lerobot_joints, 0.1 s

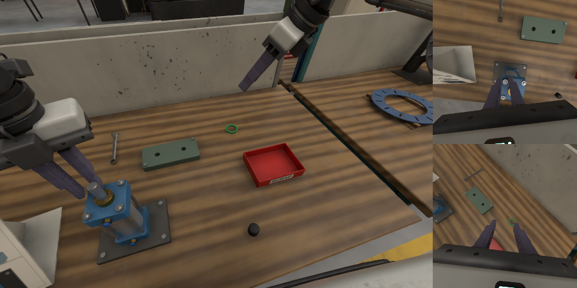R joints 114 51 -99 94 -73 68 -3, 566 -193 261, 35 35 -87, 71 -71 0, 50. L joints 102 51 -85 122 104 -98 93, 362 190 192, 0 0 -100, 34 -94 0, 21. Torso joints 372. Base. Camera 147 -16 500, 66 -14 -74, -20 -98 0
{"right_j1.pos": 113.5, "right_j2.pos": 51.2, "right_j3.pos": -99.4, "right_j4.pos": 93.8, "right_j5.pos": -73.3, "right_j6.pos": 68.2, "right_j7.pos": -2.9, "right_grip.pos": 39, "left_j1.pos": 102.1, "left_j2.pos": 50.7, "left_j3.pos": -84.6, "left_j4.pos": 122.4, "left_j5.pos": 104.5, "left_j6.pos": -98.1, "left_j7.pos": 93.1, "left_grip.pos": 16, "t1.pos": 372.5, "forward.pos": 0.0, "left.pos": 0.0, "turn_left.pos": 0.0}

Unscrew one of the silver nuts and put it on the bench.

{"right_j1.pos": 113.6, "right_j2.pos": 51.2, "right_j3.pos": -99.4, "right_j4.pos": 93.8, "right_j5.pos": -73.3, "right_j6.pos": 68.2, "right_j7.pos": -2.9, "right_grip.pos": 39, "left_j1.pos": 102.3, "left_j2.pos": 50.6, "left_j3.pos": -84.2, "left_j4.pos": 122.2, "left_j5.pos": 104.8, "left_j6.pos": -98.4, "left_j7.pos": 91.6, "left_grip.pos": 21, "t1.pos": 372.5, "forward.pos": 0.1, "left.pos": 0.0, "turn_left.pos": 0.0}
